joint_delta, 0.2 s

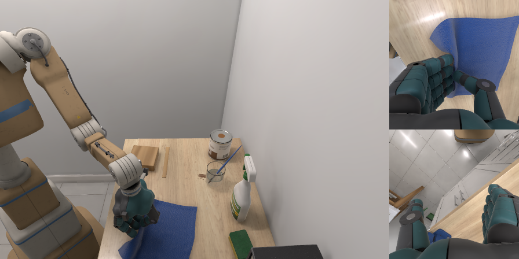R joints 55 15 61 18 -114 -81, 661 -242 1108, 0 0 -100, 0 100 0, 156, tips 0 -96 181, 43 93 184, 14 93 184, -14 93 184, -43 93 184. L joints 33 6 80 5 -107 -141, 587 216 973, 8 3 -100, 86 50 8, 0, tips 0 10 175, 43 -14 182, 14 -14 182, -14 -14 182, -43 -13 182. Torso joints 689. Camera 982 -21 1757, -48 61 -63, 75 65 6

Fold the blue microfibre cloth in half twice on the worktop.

R501500499500501500500 L526518477518504498501t500490496i500505498m500505498r500505498l500505498
